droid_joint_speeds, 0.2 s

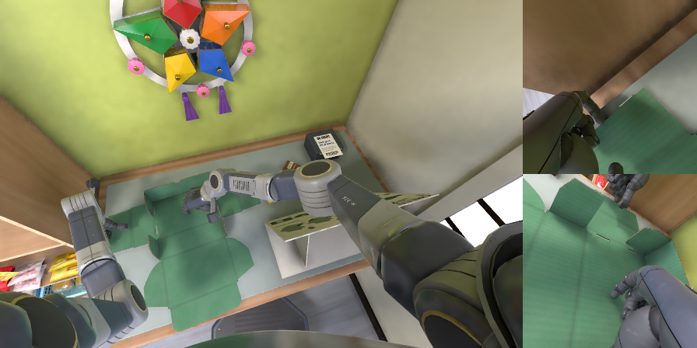R joints -19 54 -94 27 114 -29 -61, 449 180 866, 0 0 -100, 11 99 0, 50, tips 15 2 125, 15 90 125, 6 44 74, -10 40 66, -21 39 59. L joints 42 20 -11 61 -11 -75 70, 406 461 861, 6 -36 -93, 14 -92 36, 33, tips 16 -16 107, 16 -84 108, 6 -44 74, -10 -40 66, -21 -39 60. Torso joints 790. Base. Head -6 57. Camera 96 -6 1638, 54 -5 -84, -10 -99 0

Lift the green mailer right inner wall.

[0.00, 0.00, 0.00, 0.01, 0.00, 0.00, 0.00, 0.49, 0.000, 0.000, 0.000, 0.000, 0.000, 0.000, 0.000, 0.000, 0.000, 0.000, 0.000, 0.000, 0.000, 0.000, 0.000, -0.05, -0.04, 0.00, 0.33, 0.00, -0.29, 0.00, 0.80, 0.000, 0.000, 0.000, -0.003, 0.007, 0.002, 0.000, 0.000, 0.000, 0.000, 0.000, 0.000, 0.000, 0.000, 0.000, 0.000, 0.000, 0.000, 0.00, 0.00, 0.00]
